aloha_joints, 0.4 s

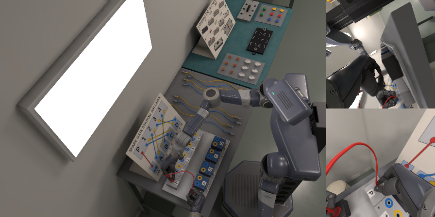R joints -3 81 -88 57 77 -41 59, 574 205 75, -21 54 -82, 96 27 -7, 1, tips 17 32 127, 17 52 126, 6 45 63, -11 43 56, -22 42 51. L joints 75 58 -81 66 -43 99 3, 454 265 72, 59 -78 -23, 79 61 -4, 0, tips 17 -36 107, 18 -56 108, 6 -45 62, -10 -43 56, -22 -41 51. Torso joints 545. Base. Camera 369 759 1633, 16 -53 -83, -98 -14 -11
[1.309, 1.014, -1.413, 1.160, -0.742, 1.726, 0.056, 0.00, 0.017, -0.036, 0.107, 0.018, -0.056, 0.108, 0.006, -0.045, 0.062, -0.010, -0.043, 0.056, -0.022, -0.041, 0.051, -0.048, 1.414, -1.541, 0.989, 1.344, -0.709, 1.027, 0.01, 0.017, 0.032, 0.127, 0.017, 0.052, 0.126, 0.006, 0.045, 0.063, -0.011, 0.043, 0.056, -0.022, 0.042, 0.051, 0.545, 0.000, 0.000, 0.000]

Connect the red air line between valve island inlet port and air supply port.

[1.316, 1.006, -1.420, 1.160, -0.754, 1.725, 0.052, 0.00, 0.019, -0.050, 0.098, 0.021, -0.041, 0.100, 0.007, -0.045, 0.063, -0.010, -0.043, 0.056, -0.021, -0.041, 0.051, -0.058, 1.424, -1.533, 0.980, 1.348, -0.735, 1.022, 0.00, 0.017, 0.056, 0.119, 0.019, 0.036, 0.120, 0.006, 0.045, 0.063, -0.011, 0.043, 0.056, -0.021, 0.042, 0.051, 0.544, 0.000, 0.000, 0.000]
